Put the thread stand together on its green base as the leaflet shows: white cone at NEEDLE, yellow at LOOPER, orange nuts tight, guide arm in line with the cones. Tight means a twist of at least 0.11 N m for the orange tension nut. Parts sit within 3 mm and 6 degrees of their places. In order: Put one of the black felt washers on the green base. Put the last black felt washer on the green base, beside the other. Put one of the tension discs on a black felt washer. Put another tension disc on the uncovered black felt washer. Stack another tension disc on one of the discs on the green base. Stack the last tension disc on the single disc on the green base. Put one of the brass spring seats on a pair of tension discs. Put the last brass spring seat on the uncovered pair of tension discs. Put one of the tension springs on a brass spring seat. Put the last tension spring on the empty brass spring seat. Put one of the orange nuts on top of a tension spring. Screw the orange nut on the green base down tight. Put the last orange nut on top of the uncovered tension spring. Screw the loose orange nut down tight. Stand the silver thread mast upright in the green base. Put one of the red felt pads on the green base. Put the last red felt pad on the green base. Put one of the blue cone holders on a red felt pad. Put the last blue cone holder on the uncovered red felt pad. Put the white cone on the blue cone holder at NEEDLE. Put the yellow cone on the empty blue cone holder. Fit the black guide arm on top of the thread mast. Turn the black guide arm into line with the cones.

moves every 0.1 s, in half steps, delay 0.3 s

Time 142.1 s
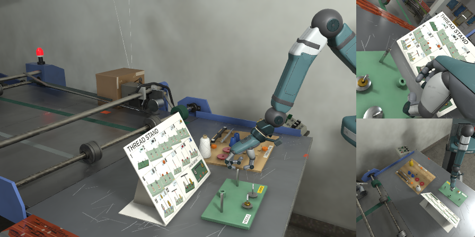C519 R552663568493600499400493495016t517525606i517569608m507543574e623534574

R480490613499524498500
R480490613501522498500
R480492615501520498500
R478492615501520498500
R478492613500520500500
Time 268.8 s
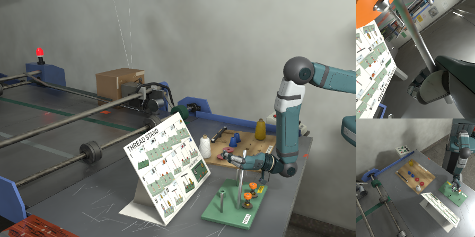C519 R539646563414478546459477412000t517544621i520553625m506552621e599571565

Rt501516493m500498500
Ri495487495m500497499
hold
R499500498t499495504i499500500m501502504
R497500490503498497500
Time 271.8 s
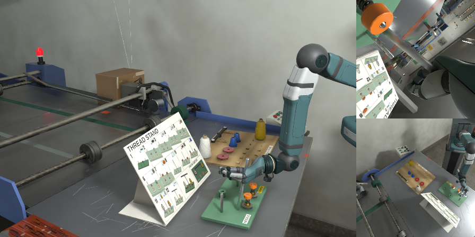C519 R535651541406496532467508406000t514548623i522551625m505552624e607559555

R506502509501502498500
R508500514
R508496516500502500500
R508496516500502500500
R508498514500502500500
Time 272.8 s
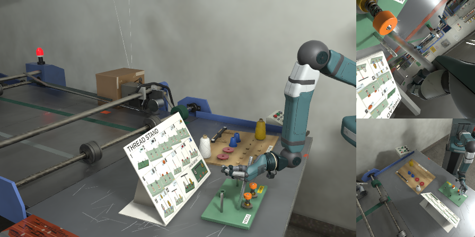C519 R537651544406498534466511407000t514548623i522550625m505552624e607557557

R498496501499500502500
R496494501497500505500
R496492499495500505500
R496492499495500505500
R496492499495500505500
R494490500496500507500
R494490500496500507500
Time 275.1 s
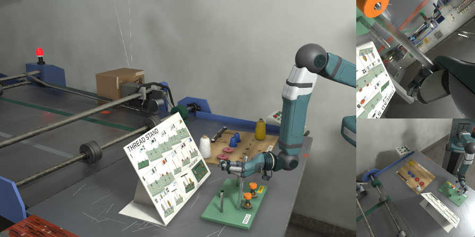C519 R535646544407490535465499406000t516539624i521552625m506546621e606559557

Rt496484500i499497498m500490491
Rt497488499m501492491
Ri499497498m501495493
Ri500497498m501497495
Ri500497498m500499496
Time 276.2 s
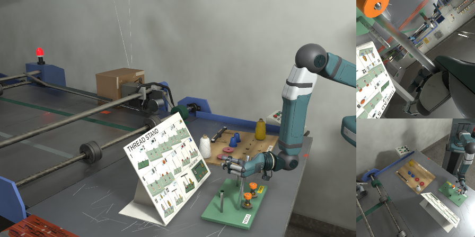C519 R535646544407490535465499406008t510513624i520543619m505529602e606559557

Ri499497497m500499495
Ri499497497m500500496
Ri499498497m500500496
Ri500498497m500501496
Ri500498497m500501496
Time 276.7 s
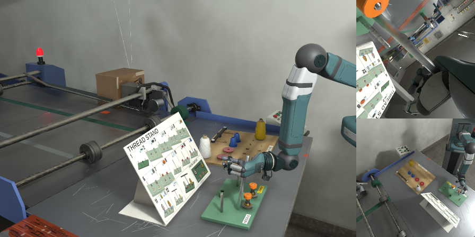C519 R535646544407490535465499406003t510514624i520537614m505526592e606559557

Ri500498497m500501496
Ri500498497m500501496
Ri500498497m500501496
Ri500499497m500501496
R498500501i500499497m500501496
R496502501499500498500i500499497m500501496
R494502500501500496500i500499496m500501496
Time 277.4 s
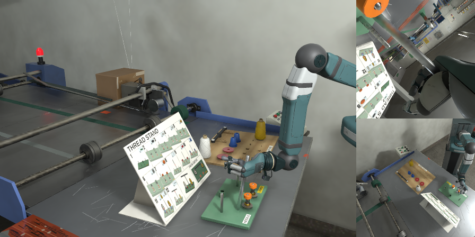C519 R535646544407490535465499406001t510514624i519533607m505527583e606559557

R494500500501500496500m500502497
R494500500500500494500i500499496m500502497
R494502502i500499496m500502497
R494502502499500496500i500499496m500502497
R494502500499500496500i500499496m500502497
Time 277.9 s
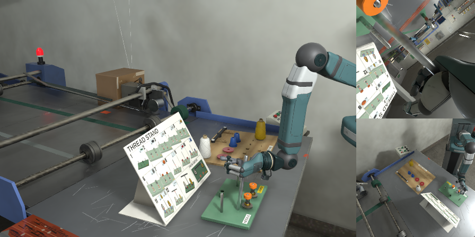C519 R533646544407493535465500406001t510514624i519531602m506529577e606559557

R494502500501500496500i500499496m500502497
Ri500499496m500502497
R496500501499500498500i500499496m500502497
R496500501499500496500i500500496m500502497
Ri500500496m500502497
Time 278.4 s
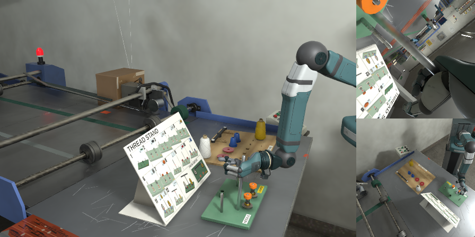C519 R532647544407496535465502407002t510514624i519530595m506533572e607558557

R498502501i500500496m500502497
R498502501499500498500i500500496m500503497
R496502499i500500496m500503497
R498500501501500498500i500501497
R498500501i500501497m500503498
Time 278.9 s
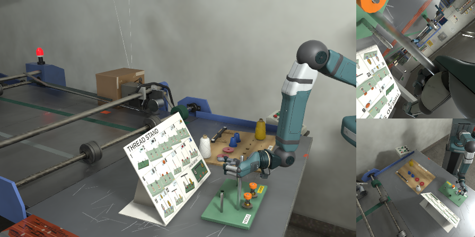C519 R531647544407498536464502407004t510514624i519529589m505536568e607557558

Ri500501497
R498500501499500498500i500501496
Ri500501496
R498500501i500501496
Ri500501496
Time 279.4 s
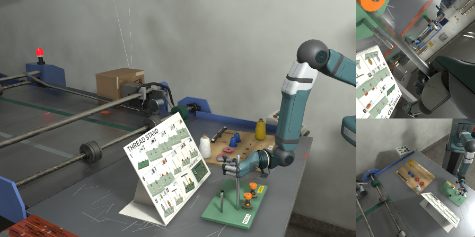C519 R530648544407499536464503407006t510514624i519530584m505540564e607556558

Ri500501496
Ri500501497
Ri500501497
Ri500502497
Ri500502497
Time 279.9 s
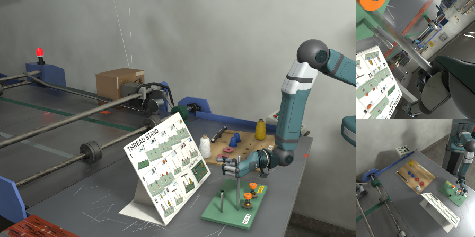C519 R530648544407500536464503407007t510514624i519532577m505541564e607556558

Ri500501499m500498502
R500500500i501500505m500500507
Ri502502508
Ri502503508m500501507
Ri501504508m500501508
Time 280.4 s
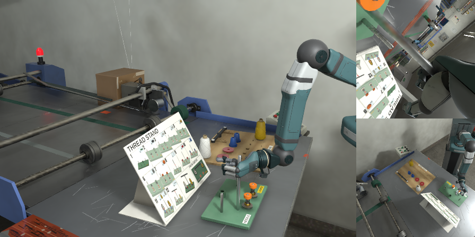C519 R530648544407500536464503407008t510514624i519534574m505539565e607556558

Ri500504508m500502508
Ri500505508m500502508
Ri500505508m500503508
Ri500506508m500503508
Ri500506508m500504508
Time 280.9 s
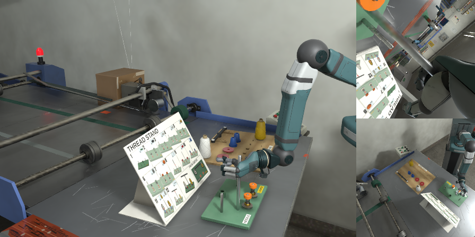C519 R530648544407500536464503407011t510514624i521538587m505541578e607556558

Ri500507507m500504508
Ri500507507m500505508
Ri500508507m500506508
Ri500508506m499506507
R504502499t500499500i500507505m500507507
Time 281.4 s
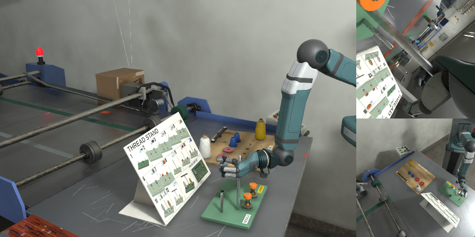C519 R530648544407500536464503407018t510514624i521548599m505546590e607556558

R512504499498500501500i500505505m500507507
R518504497496498501500m500508507
R518504497496498501500t500499500i500502503m500508506
R518506499496498501500t500496500i500502503m500508506
R518506499t500497500i500502503m500506505
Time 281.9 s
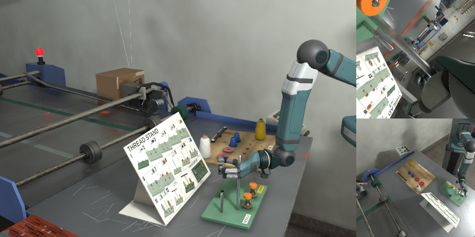C519 R532648544406500535465502406029t510513624i521558608m505556602e607556558

R518504499497498503500t500501500i500502503m500504504
R518504497t500504500i500503503m500503504
R512504499i500503503m499503504
R506502500498500501500i500503503
Ri500503503m500503504
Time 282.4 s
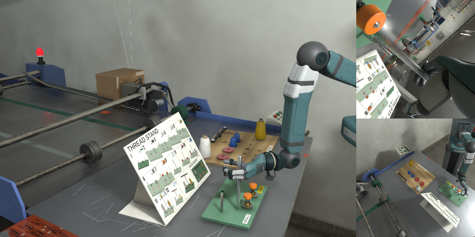C519 R536649544406500534466499406037t510511624i521561613m505566610e607558557

R500500500i500503503
Ri500503502m500503503
Rt505508500i503507508m502506510
hold
hold
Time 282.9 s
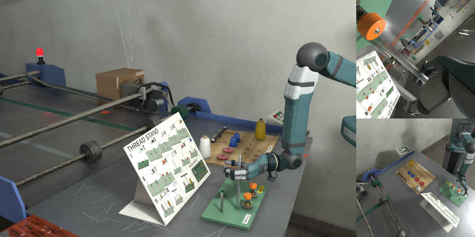C519 R538650544406500534466498406039t510514624i521566617m505570616e607558556

Ri501499502m501497502
Rt501503500i500501501m500499500
Rt501508499i499498500m500497499
Rt501500500i500499500m500498500
Rt500498500
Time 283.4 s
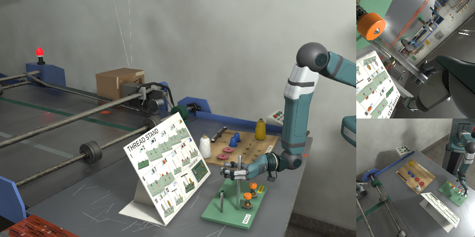C519 R538650544406500534466498406036t515522624i524572625m507574626e607558556

hold
Rm500499500
hold
R508502498498498501500
R523506492496498501500
R536508488494496502500
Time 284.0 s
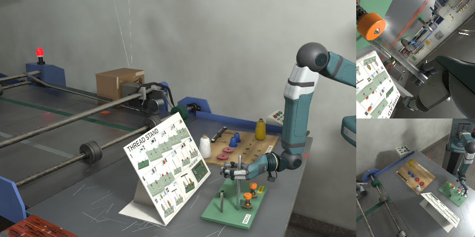C519 R538650544406500534466498406034t515522624i524571626m507572626e607558556

R542510487493494504500
R540510487493494504500
R538510488494494502500
R529506492496496501500
hold
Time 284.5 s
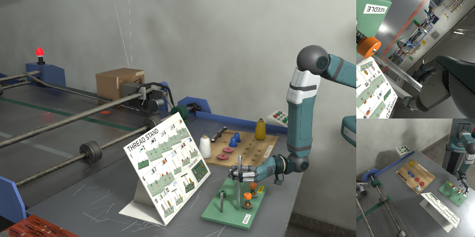C519 R545652541405500531469493405034t515522624i524571626m507572626e606560554

R502502499
hold
hold
R500498500
hold
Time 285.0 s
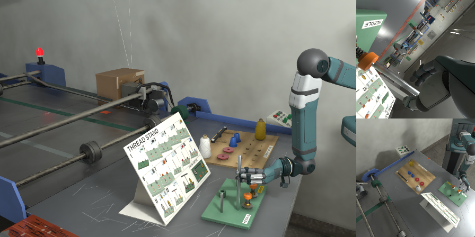C519 R550653540404500529471490405034t515522624i524571626m507572626e606563552

hold
Rt500505500i500494500m500494500
hold
Ri500494500m500494500
Rt500504500i500494500m500494500
Rt500504500i500494500m500494500
Rt500504500i500494500m500494500
Rt500504500i500494500m500494500
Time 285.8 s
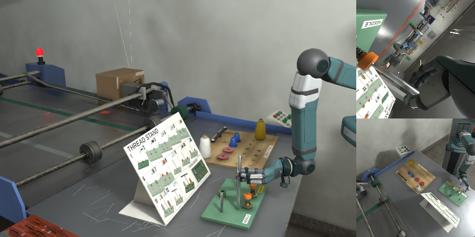C519 R550653540404500529471490405024t515526624i524566626m507566626e606563552

Rt500504500i500494500m500494500
Rt500504500i500493500m500494500
Rt499500500i499493499m500499499
Rt500506498i499497498m499497498
Rt501514495i498496497m499495496
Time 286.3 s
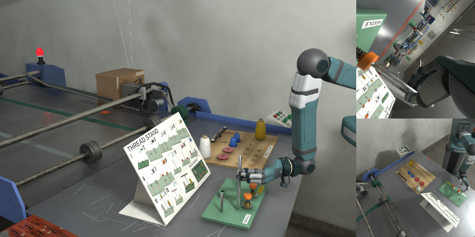C519 R550653540404500529471490405011t515532624i524557626m507557626e606563552

Rt502520493i498495497m499492496
Rt502517494i498493497
hold
hold
R496478509500502500500t501515495
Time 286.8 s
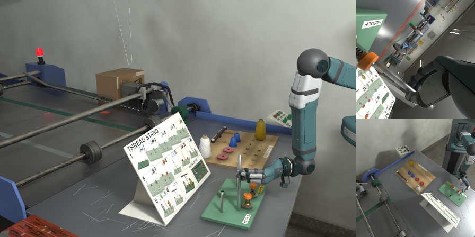C519 R550653540404500529471490405007t515533624i524555625m506555625e606563552

R489456521502506499500
R475450548504512501500
R461460572508518500500
R454472584508520498500
R455482582508518498500
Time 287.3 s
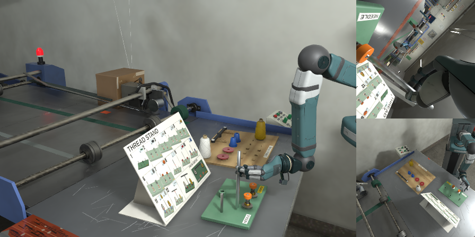C519 R549649542405500530470491405007t515534624i524555625m506555625e608558554

R468500560506514498500
R482518536504508499500
R492518517
R498508507
hold
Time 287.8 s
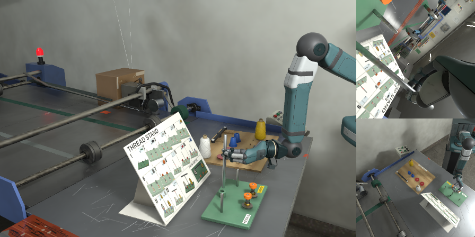C519 R539642560410498544456497410006t515534624i524555625m506555625e608552565

hold
hold
R502504499
R504508499
R504510499
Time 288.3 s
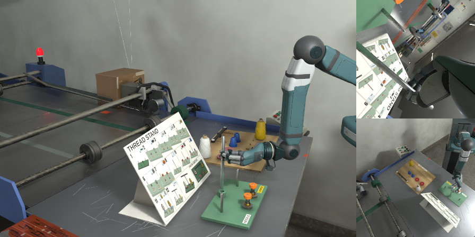C519 R538645562411498545455498411006t515534624i524555625m506555625e607554566

R502510499
R500510500
R500510500
hold
R500502500
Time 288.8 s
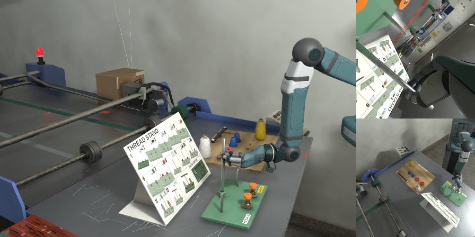C519 R538647562411498545455498411006t515534624i524555625m506555625e606556565

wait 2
R500508500
R500514500t500515495
R500518500
R500516500
R502514499
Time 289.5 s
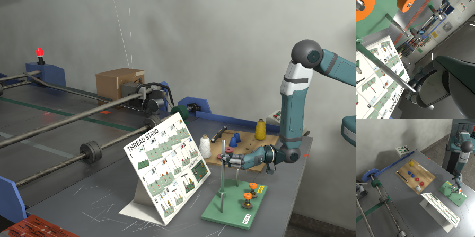C519 R538649562411498545455498411006t515534624i524555625m506555625e605558565

R500510500
R500508500
R500506500
hold
hold
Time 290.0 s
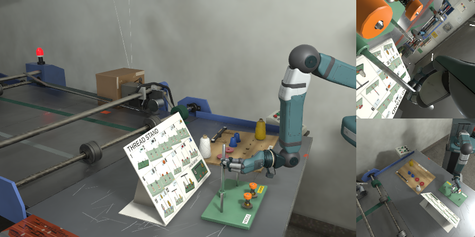C519 R538653562411498545455498411006t515534624i524555625m506555625e603561565

Rt500512497i499494498m500494498
Rt500504499i500498499m500498499
Rt500499500i500501500m500501500
Rt500497500i500503500m500503500
Rt500495500i500505500m500505500
Rt501483500i500520500m500519500
Rt501475500i500528500m500522500
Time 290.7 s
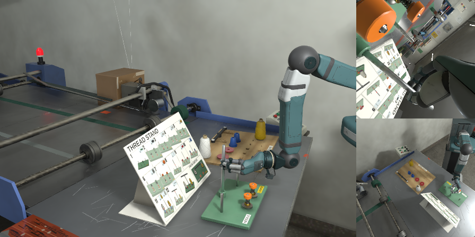C519 R538653562411498545455498411009t514532624i524556625m506556625e603562565

Rt501481500m500521500
Rm500514500
hold
hold
hold
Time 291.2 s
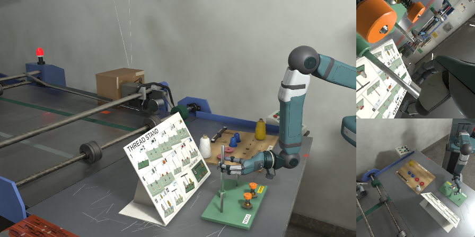C519 R539653562411498545455498411058t515509624i524583625m506580625e603562565

R504500499
R530500490499496498500
R556500483497494497500
R560504507487500491500
R548510541479508483500
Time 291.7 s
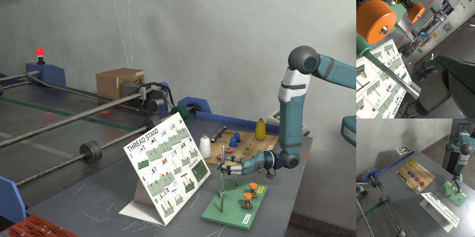C519 R539653562411498545455498411063t515508624i524585625m506586625e603562565

R536514565474514478500
R529512571474518478500
R525512570474520480500
R524510568475520482500
R525512570473522482500
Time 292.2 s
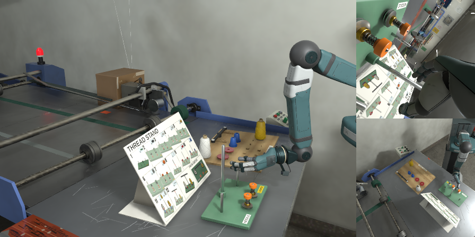C519 R552656569414517548450490414063t515508624i524585625m506586625e604558567

R525512570473524482500
R522510569475524484500
R522510567475524484500
R519512565474524486500
R517512566474526486500
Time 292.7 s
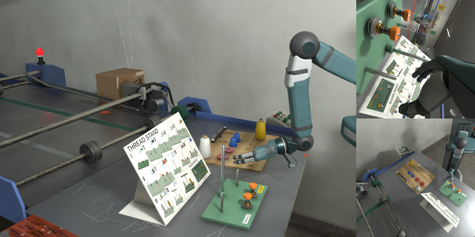C519 R559660587429543556433481429063t515508624i524585625m506586625e607552579

R513510567474526488500
R511510565474526488500
R509510566475526490500
R505510567475528490500
R503512567475528490500
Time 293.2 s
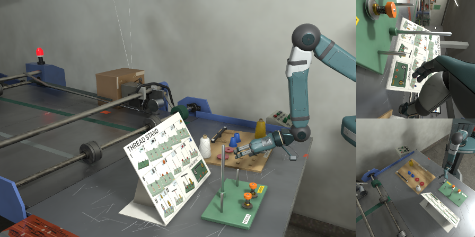C519 R564664603448563557416476451063t515508624i524585625m506586625e612547589

R501512566475528492500
R499510566476528494500
R495510567475528492500
R493510568476528494500
R491512568476528494500
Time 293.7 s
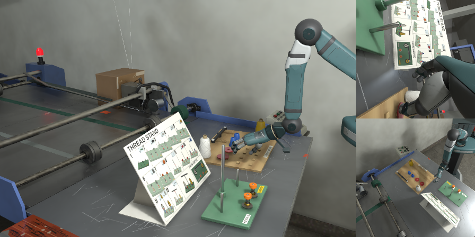C519 R565668619467580551406475479063t515508624i524585625m506586625e617543599

R489512569476528494500
R487512570476528494500
R486512572476530496500
R486512572476530496500
R486512572476530496500
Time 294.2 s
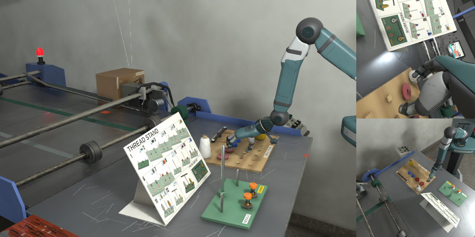C519 R563671636484591538403479508063t515508624i524585625m506586625e620543607

R485512570477530498500
R486514572477530498500
R488514571479530497500
R489514569479528497500
R492512566481528499500
